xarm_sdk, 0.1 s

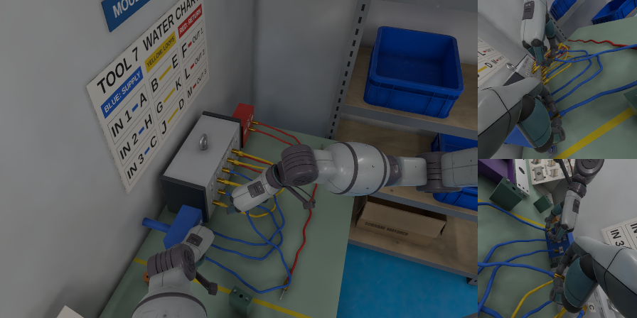R 620 -96 105, 38 -26 -89, 56 83 0, 1, tips 25 41 133, 27 70 135, 9 56 79. L 657 82 43, 20 -6 -98, -21 97 -10, 2, tips 26 -43 134, 27 -74 136, 9 -56 79. Base. Camera 299 428 961, 37 -58 -73, -85 -53 0
right.set_servo_cartesian([619.9, -95.8, 104.7, -179.8, 27.2, 146.0])
right.set_gripper_position(7)
right.move_thumb(25.1, 41.3, 133.0)
right.move_index(27.1, 69.8, 135.5)
right.move_middle(8.7, 55.5, 78.8)
left.set_servo_cartesian([656.8, 82.4, 42.6, -173.9, 10.7, -166.5])
left.set_gripper_position(15)
left.move_thumb(26.0, -42.7, 133.7)
left.move_index(26.8, -74.4, 135.6)
left.move_middle(8.9, -55.9, 79.0)
base.move(0.0, 0.0, 0.0)

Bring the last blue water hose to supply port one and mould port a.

right.set_servo_cartesian([619.6, -95.9, 104.7, -179.8, 27.2, 145.9])
right.set_gripper_position(0)
right.move_thumb(26.4, 54.4, 127.8)
right.move_index(30.7, 54.9, 125.6)
right.move_middle(8.7, 54.7, 79.3)
left.set_servo_cartesian([647.2, 78.8, 42.3, -173.8, 13.0, -166.0])
left.set_gripper_position(34)
left.move_thumb(25.2, -39.5, 133.7)
left.move_index(26.3, -77.4, 135.1)
left.move_middle(8.9, -56.0, 79.0)
base.move(0.0, -0.1, 0.0)
